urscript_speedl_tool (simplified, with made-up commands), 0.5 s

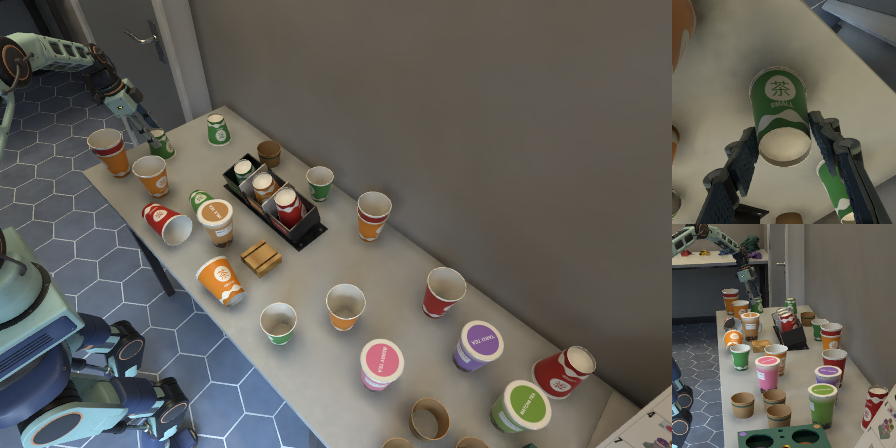R -538 835 1020, 34 94 6, -16 -1 99, 55. Base. Camera 915, 5 78 63, 100 -6 0

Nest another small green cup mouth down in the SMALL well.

speedl(in_tool([-0.098, -0.066, -0.055, 0.00, -0.01, 0.07]), a=5)
rq_move(155)
set_base([0.000, 0.000, 0.000])
